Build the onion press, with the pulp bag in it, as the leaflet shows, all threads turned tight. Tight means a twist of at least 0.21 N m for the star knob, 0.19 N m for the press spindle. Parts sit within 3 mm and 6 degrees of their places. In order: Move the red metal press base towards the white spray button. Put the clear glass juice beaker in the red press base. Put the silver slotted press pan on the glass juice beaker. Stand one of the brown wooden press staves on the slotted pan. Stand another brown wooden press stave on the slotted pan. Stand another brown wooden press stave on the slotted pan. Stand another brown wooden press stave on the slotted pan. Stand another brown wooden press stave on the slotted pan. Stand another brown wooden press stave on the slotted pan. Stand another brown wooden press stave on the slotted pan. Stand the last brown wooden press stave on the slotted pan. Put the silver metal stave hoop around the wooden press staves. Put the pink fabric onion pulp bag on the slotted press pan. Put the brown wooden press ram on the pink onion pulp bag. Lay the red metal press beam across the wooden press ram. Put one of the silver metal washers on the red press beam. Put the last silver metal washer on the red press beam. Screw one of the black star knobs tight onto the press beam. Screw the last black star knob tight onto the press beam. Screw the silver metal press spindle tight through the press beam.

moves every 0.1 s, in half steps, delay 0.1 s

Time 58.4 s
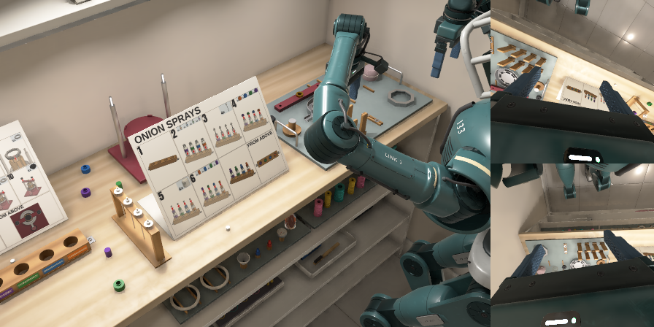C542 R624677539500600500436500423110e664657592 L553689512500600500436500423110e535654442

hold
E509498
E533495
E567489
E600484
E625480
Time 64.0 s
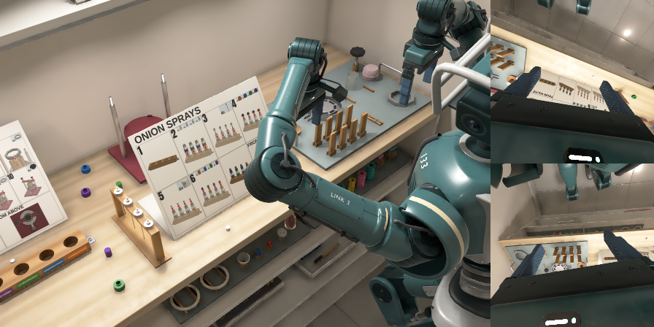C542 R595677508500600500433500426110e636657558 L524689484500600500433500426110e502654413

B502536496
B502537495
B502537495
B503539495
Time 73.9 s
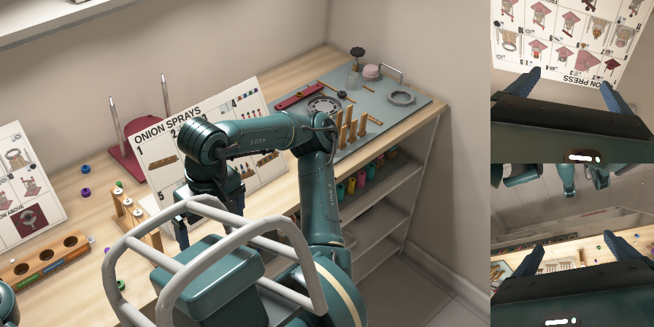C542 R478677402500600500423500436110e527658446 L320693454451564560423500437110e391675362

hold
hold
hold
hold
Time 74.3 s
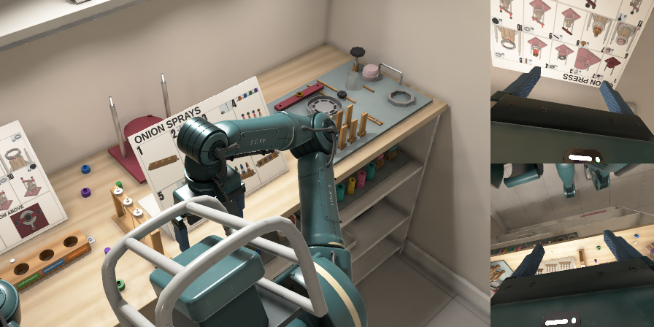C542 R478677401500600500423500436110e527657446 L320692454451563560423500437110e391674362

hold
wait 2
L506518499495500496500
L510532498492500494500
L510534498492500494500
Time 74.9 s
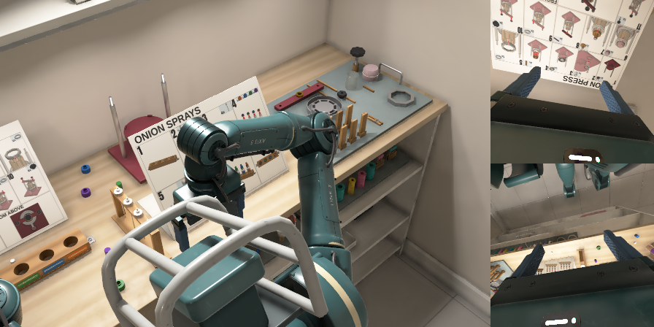C542 R478677401500600500423500436110e527657446 L321696454453566558423500437110e392676363

L507524498494500495500
L508520499495500496500
L512518502495502496500
L509518502
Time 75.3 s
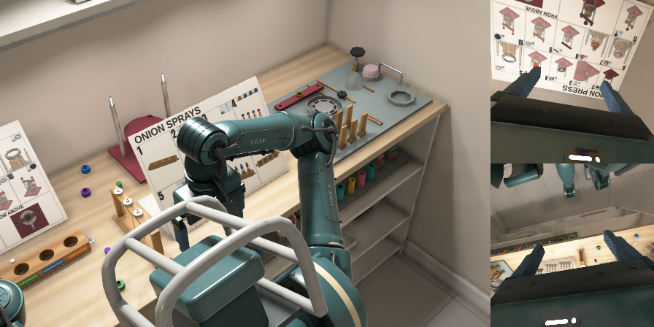C542 R478677401500600500423500436110e527657446 L323700453455570556422500437110e392677364

L504516498497500497500
L498508496498498499500
hold
hold
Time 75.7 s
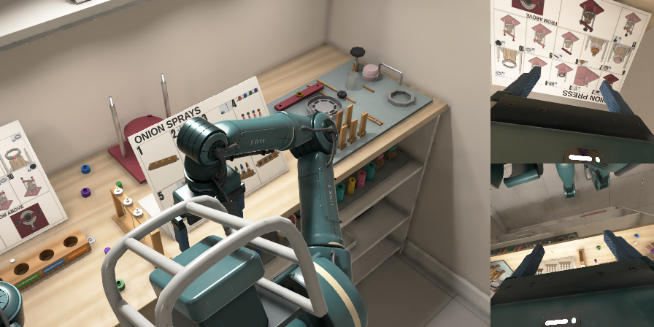C542 R478677401500600500423500436110e527657446 L324702453455571555423500437110e391677363

hold
L511506493495500496500
L524516484492500494500
L540526471488500490500
L550534461483500486500
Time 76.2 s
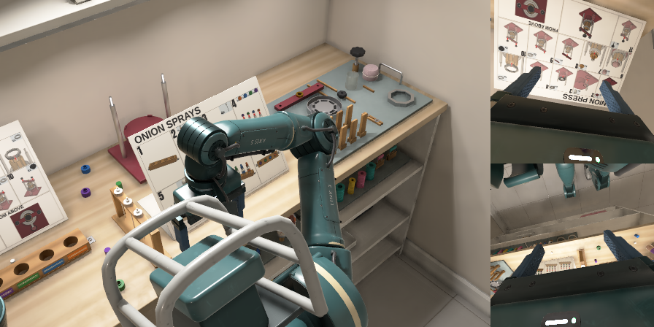C542 R478677401500600500423500436110e527657446 L328705450458575551423500436110e383675355

L556536461482500485500
L555536465482500485500
L545530470485500487500
L532522477488500490500
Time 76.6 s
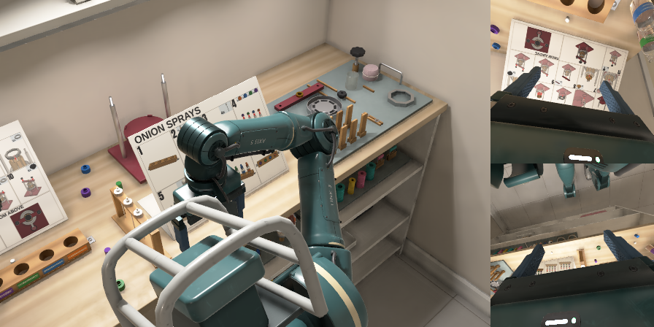C542 R478677401500600500423500436110e527657446 L339712443466585541423500436110e379672348

L519514487
hold
hold
hold
L504494498503496497500
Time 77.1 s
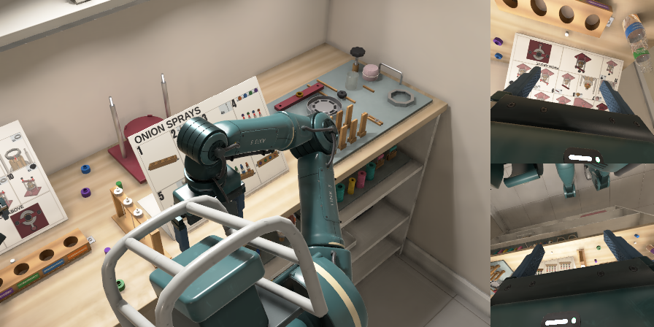C542 R478677401500600500423500436110e527657446 L341714441468587539423500436110e378672347

L509490495505490494500
L511486493509482492500
L514486493510478490500
L513484490513474487500
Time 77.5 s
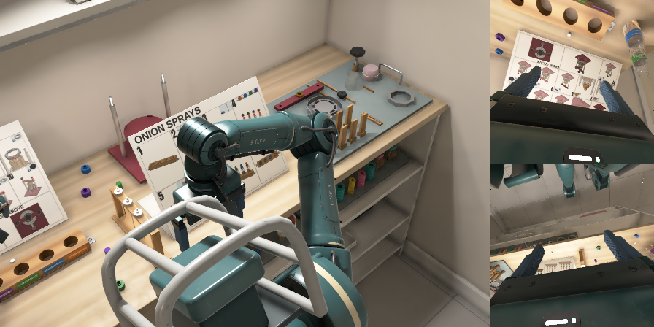C542 R478677401500600500423500436110e527657446 L343712440468586540429507429110e377670344

L516484490514472486500
L516482490514472486500
L516482490513472487500
L516482490513472487500
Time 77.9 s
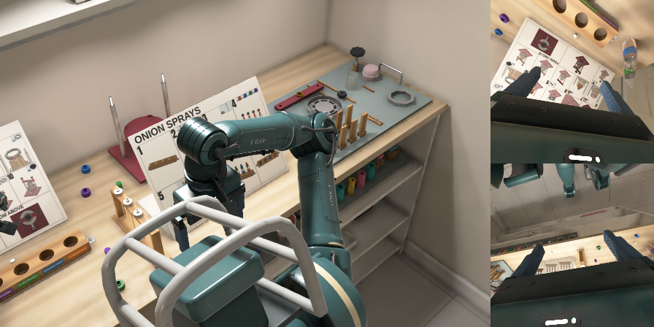C542 R478677401500600500423500436110e527657446 L346708438468585542446520418110e375668340

L516484490514472486500
L516482490514472486500
L516482490514472486500
L515482489514470486500
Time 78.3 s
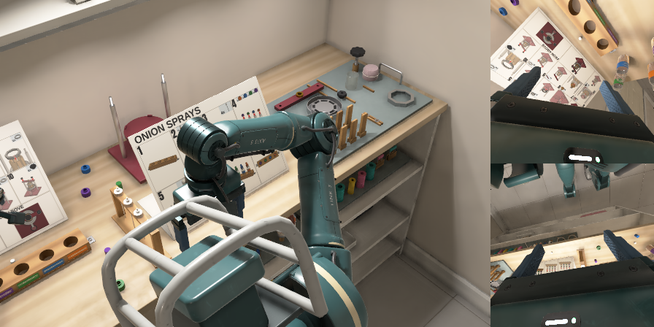C542 R478677401500600500423500436110e527657446 L350705436468584544467533412110e374666336

L516482490514470486500
L516482490514472486500
L516482490513472487500e501482486
L515482489513472487500
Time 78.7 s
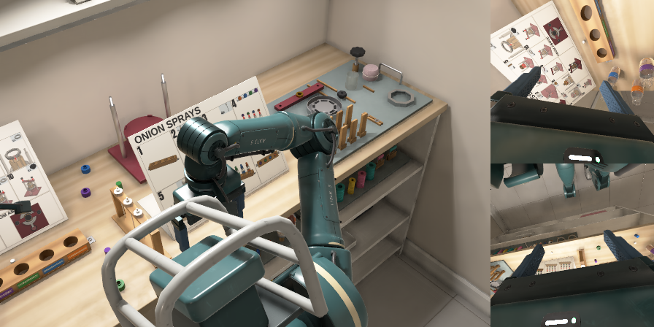C542 R478677401500600500423500436110e527657446 L353701433466582546490545411110e374663333

L516482490514472486500
L515482489514472486500
L515482489513472485500
L516480490514472486500
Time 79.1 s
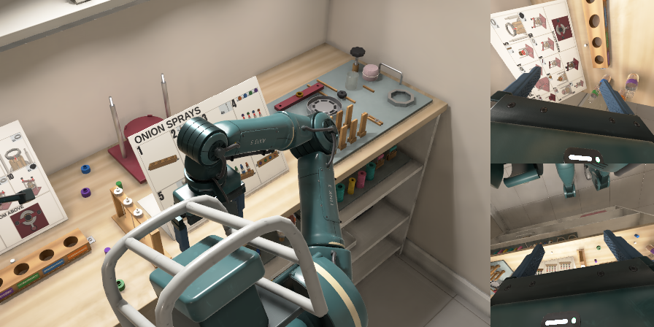C542 R478677401500600500423500436110e527657446 L356697432465581547510553416110e374661331

L519480490514472486500
L517482488513470487500
L516482490513472487500
L516482490514472486500
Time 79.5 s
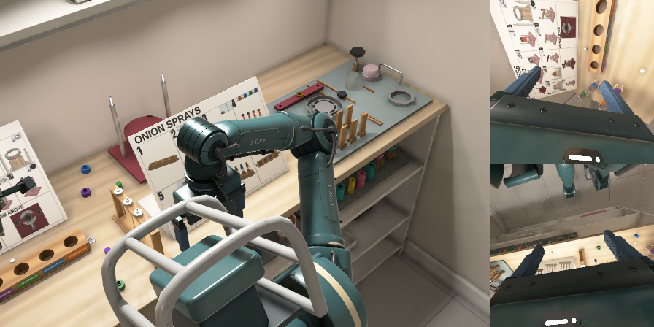C542 R478677401500600500423500436110e527657446 L360693429462580547535560428110e374658328

L513484490514472486500
L515484492514472486500
L516484493516474484500
L516486493517474483500e503488487
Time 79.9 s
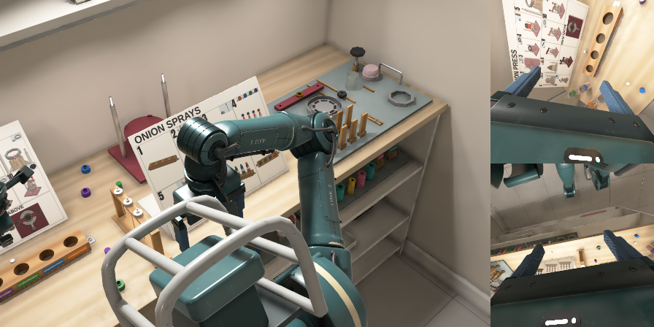C542 R478677401500600500423500436110e527657446 L363689427461578548555562444110e374656326

L515488494517474483500
L515486494517476483500
L515486494517476483500
L515486494518474484500
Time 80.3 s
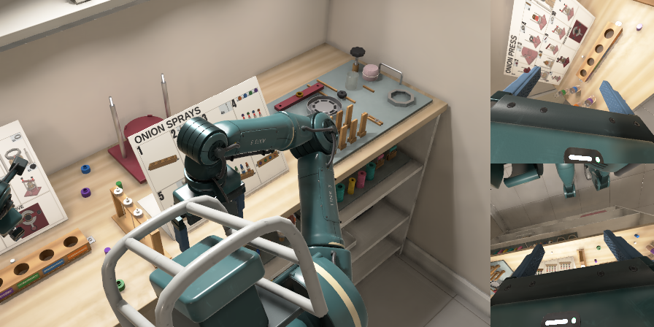C542 R478677401500600500423500436110e527657446 L367686426462577551571560463110e375654324

L515486494517474486500
L515486494516476484500
L515486494517476483500
L514486493517474483500
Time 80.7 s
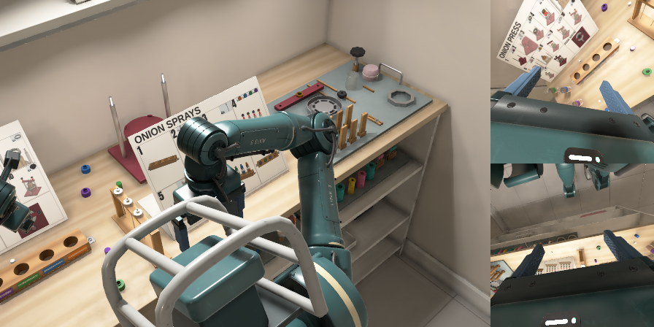C542 R478677401500600500423500436110e527657446 L370683425461575553583554485110e375653322

L516486493517474483500
L516486493517474483500
L515486494517476486500
L515486494517476486500
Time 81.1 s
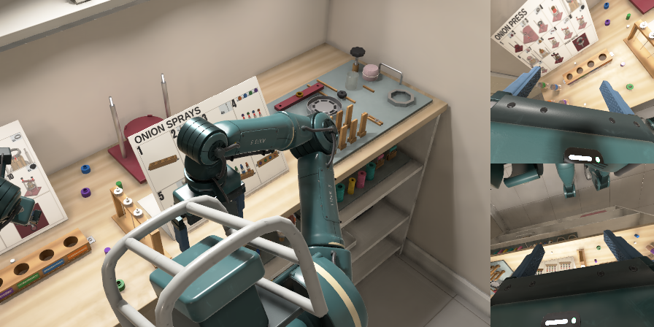C542 R478677401500600500423500436110e527657446 L373680423460573555590544508110e375652321

L515486494517474483500
L514486493517474483500
L514486493517476483500
L514486493518476484500e508488494
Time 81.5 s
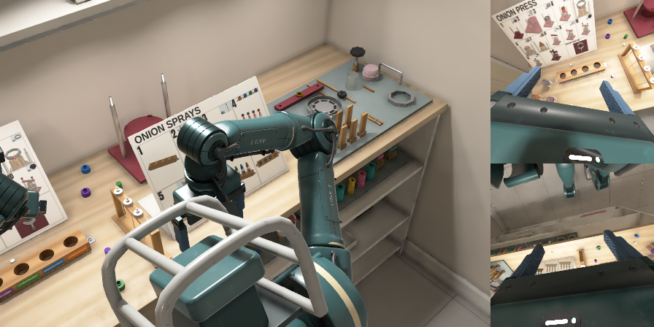C542 R478677401500600500423500436110e527657446 L376678422458571557591533527110e376651320

L514486493517474486500
L515486494516474484500
L515486494517476483500
L514488493516476484500
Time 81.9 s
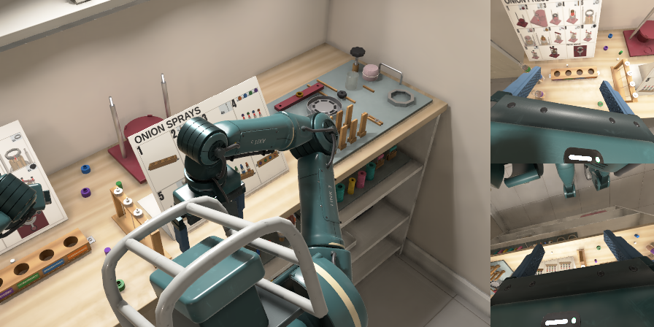C542 R478677401500600500423500436110e527658446 L379674420455568557586515549110e377648319

L511488493514478486500
L511490496512482489500
L508492496509488492500
hold
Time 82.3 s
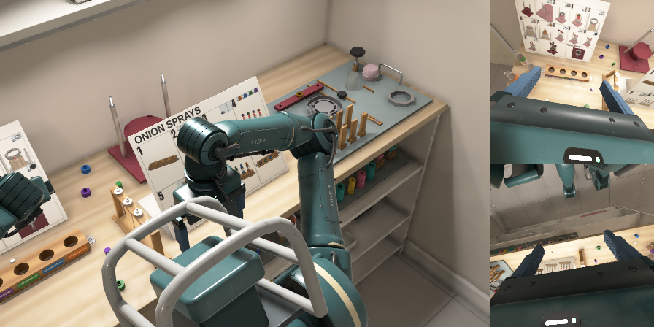C542 R478677401500600500423500436110e527658446 L382672419453567557579502562110e378647319

L501498498501498498500
hold
L500500500
hold
B501498500
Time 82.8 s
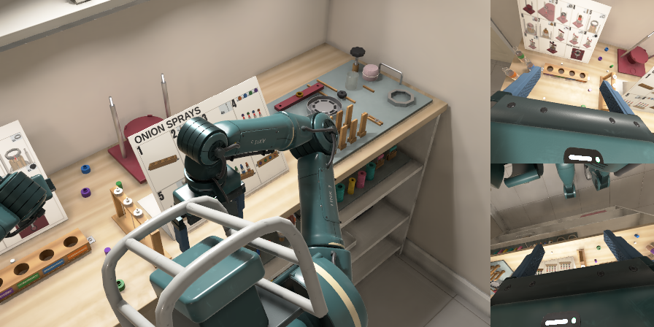C542 R478677401500600500423500436110e527658446 L382672419453567558578500563110e378647319

B502495500
B503491500
B504488500
B505484500
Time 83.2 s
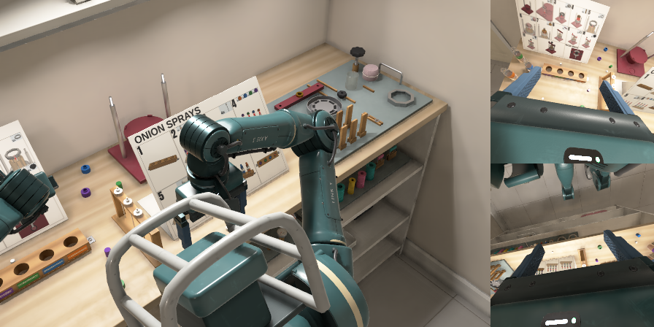C542 R480677404500600500423501436110e529658449 L384672422453567558578500563110e380647322

B506480500
B507477499
B508475499
B509472500
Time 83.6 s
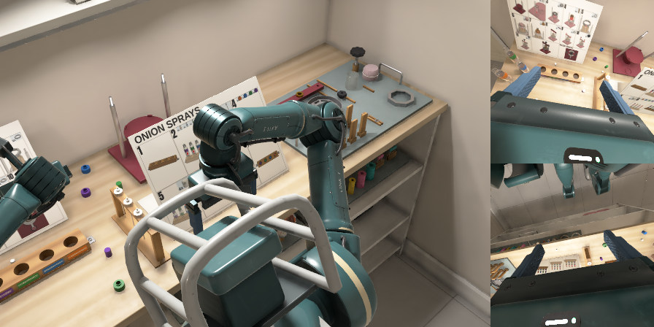C542 R485677412500600500423500436110e534658457 L389672430453567558578500563110e385647330

B510469500
B511467500
B512465499
B512464499
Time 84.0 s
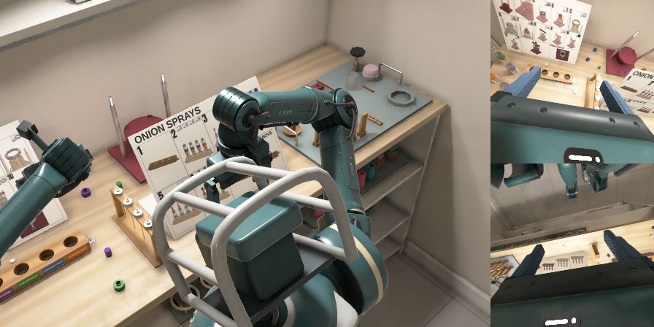C542 R493677425500600500423500436110e542658469 L397672443453567558578500563110e393647343

B512462499
B512461500
B513460500
B513460500
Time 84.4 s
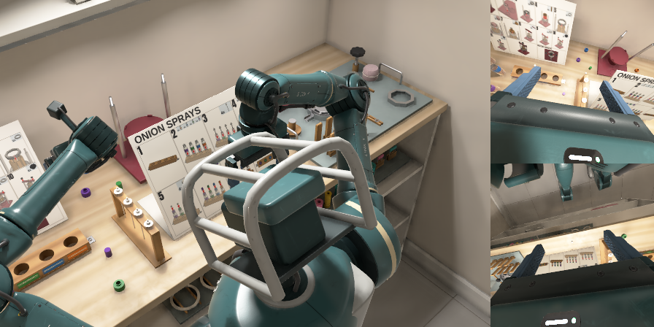C542 R502677439500600500423500436110e551658484 L406672457453567558578500563110e402647357

B513460499
B513460499
B513461499
B512462500
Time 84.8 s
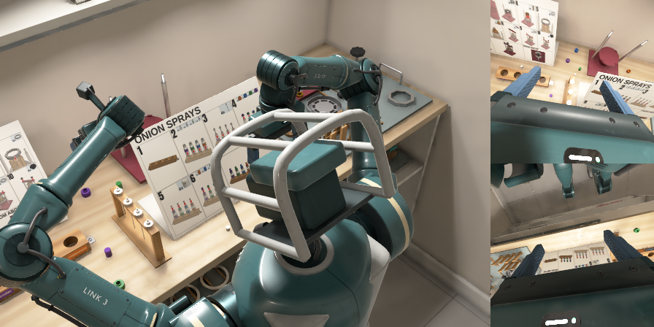C542 R511677452500600500423500436110e559658495 L415672471453567558578500563110e409647369

B512463500
B512465500
B511467499
B510469499
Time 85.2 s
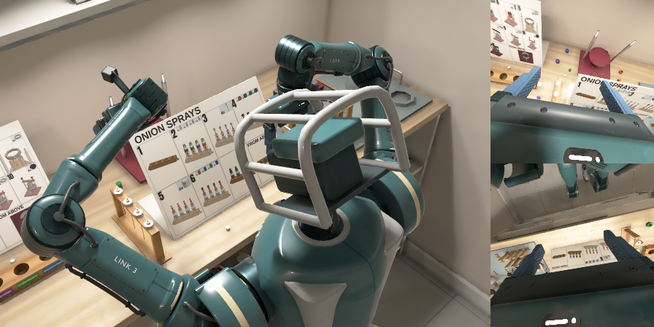C542 R521677468500600500423500436110e570658512 L424672486453567558578500563110e420647386

B509472499
B508475500
B507478500
B506481500
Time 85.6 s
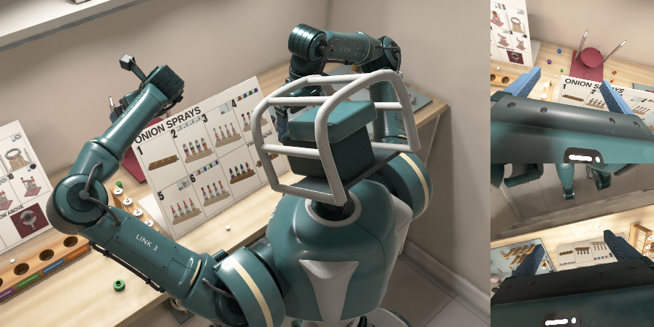C542 R527677477500600500423500436110e576658522 L431672496453567558578500563110e426647396

B505484500
B504488500
B503491500
hold
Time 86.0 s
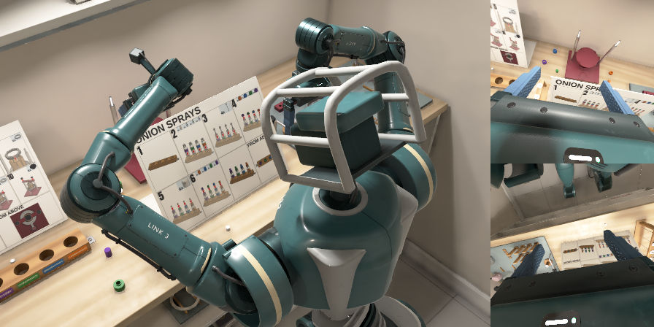C542 R530677482500600500423500437110e579658526 L434672500453567558578500563110e429647400

hold
hold
hold
hold
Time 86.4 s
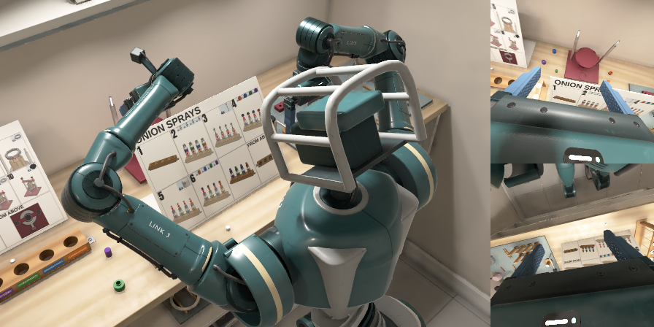C542 R530677482500600500423500437110e579658527 L434672501453567558578500563110e430647401

R490518502502500501500e506498499
R476536504503500503494e510496498
R467552509505500504500e511494496
R463560514505500504490e510496498
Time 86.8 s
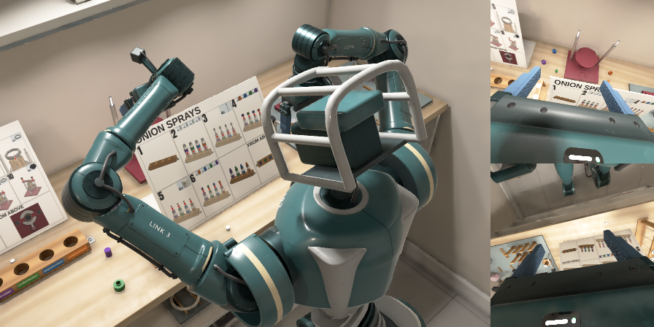C542 R526683483499600502423501437104e581657526 L434672501453567558578500563110e430647401

R460568514506500505500
R457574514506500505495e484518510
R453578513505500507500
R453578513506500508496
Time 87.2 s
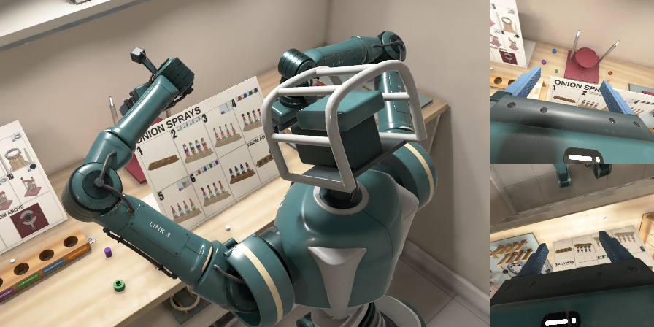C542 R517699486496600506423501437095e578660528 L434672501453567558578500563110e430647401

R453580513508500506500
R453578513508500506495
R453578513508500506500e465526508
R452578515508500506496
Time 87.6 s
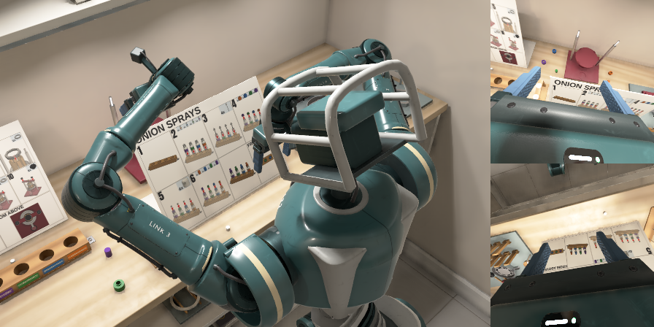C542 R507716489491599512423501437086e570666530 L434672501453567558578500563110e430647401

R453578516506500505500
R455580517505500507496
R458580517505500507500
R460582517506500505497
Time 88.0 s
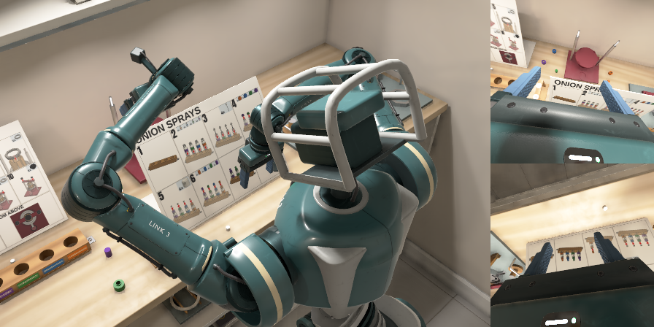C542 R498733493488598516423501437078e563674531 L434672501453567558578500563110e430647401

R464582519505500504500e473536501
R465580521503500505497
R471574520503500505500
R473568517503500503500
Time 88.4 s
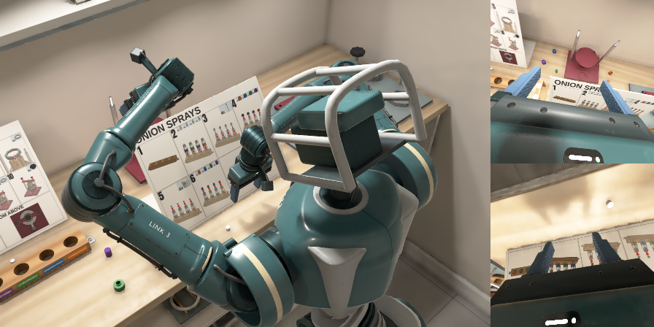C542 R490750497485597519423500436072e557683532 L434672501453567558578500563110e430647401

R477558515503500503500
R481548513
R491528508
R497510503500500500503
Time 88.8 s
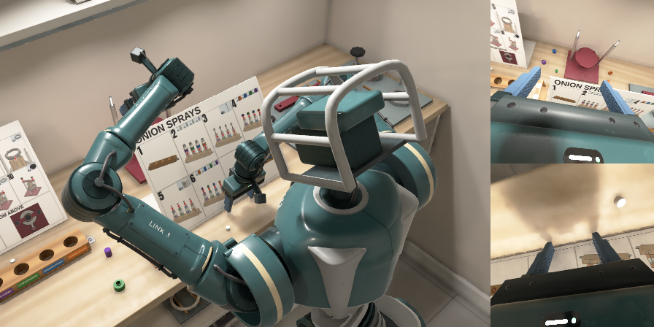C542 R487760499484597520423500436072e555688531 L434672501453567558578500563110e430647401

hold
R500498500502500501495
hold
hold
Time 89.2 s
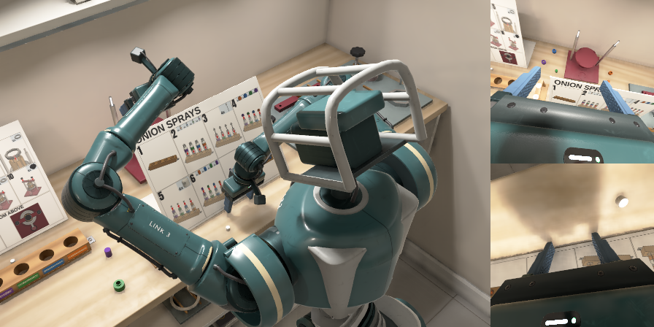C542 R486760499484596521423500436070e555688531 L434672501453567558578500563110e430647401

R500500500
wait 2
R499500502
R497500503
R496500502
R495500503
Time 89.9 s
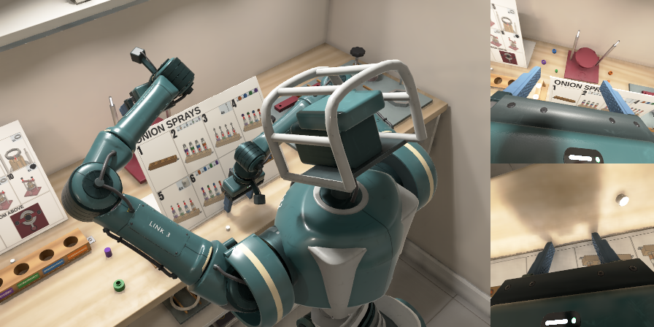C542 R486760500484596521423500436070e554688531 L434672501453567558578500563110e430647401

R495500506498502499500
R494500508
R495498506
R495500506
